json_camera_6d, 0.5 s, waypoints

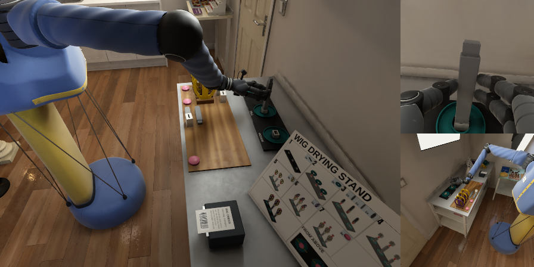R 325 -210 1116, 97 14 19, 6 63 -77, 28, tips 0 -27 177, 15 24 176, -15 22 179. Base. Camera 1556, -2 -74 -68
{"arm": {"position": [0.325, -0.210, 1.116], "rotation": [0.231, -0.762, -0.605, 0.056, 0.632, -0.773], "gripper": 0.028, "thumb": [0.000, -0.027, 0.177], "index": [0.015, 0.024, 0.176], "middle": [-0.015, 0.022, 0.179]}, "base": [0.000, 0.000, 0.000]}

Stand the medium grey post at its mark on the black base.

{"arm": {"position": [0.306, -0.216, 1.110], "rotation": [0.232, -0.759, -0.609, 0.056, 0.635, -0.770], "gripper": 0.050, "thumb": [0.000, -0.036, 0.176], "index": [0.015, 0.035, 0.178], "middle": [-0.015, 0.036, 0.178]}, "base": [0.000, 0.000, 0.000]}
